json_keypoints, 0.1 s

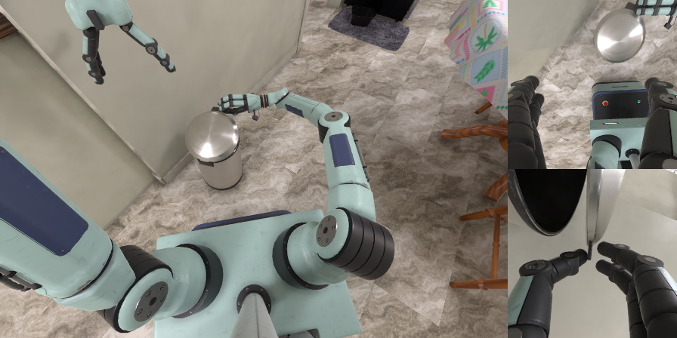R 753 7 429, 5 99 -10, -27 11 96, 12, tips 0 -18 177, 15 16 178, -15 17 178. L 566 216 802, 0 0 -100, 0 -100 0, 152, tips 0 92 177, 15 -91 178, -15 -91 178. Camera 33 -11 1166, 45 -8 -89, -17 -98 0
{"right": {"points": [746.6, -112.0, 440.4, 757.4, 5.5, 413.3, 748.8, 9.0, 444.2], "thumb": [0.0, -18.3, 176.8], "index": [15.2, 16.4, 178.0], "middle": [-15.2, 16.5, 178.0]}, "left": {"points": [565.8, 216.2, 921.6, 565.9, 130.1, 801.6, 565.8, 302.4, 801.6], "thumb": [0.0, 92.1, 176.5], "index": [15.2, -90.6, 178.0], "middle": [-15.2, -90.6, 178.0]}}

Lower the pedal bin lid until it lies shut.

{"right": {"points": [747.9, -113.4, 419.4, 761.6, 4.5, 395.7, 755.1, 7.2, 426.5], "thumb": [0.0, -17.6, 176.5], "index": [15.2, 16.1, 177.9], "middle": [-15.2, 16.1, 177.6]}, "left": {"points": [565.7, 216.3, 921.8, 565.7, 130.2, 801.8, 565.6, 302.5, 801.8]}}
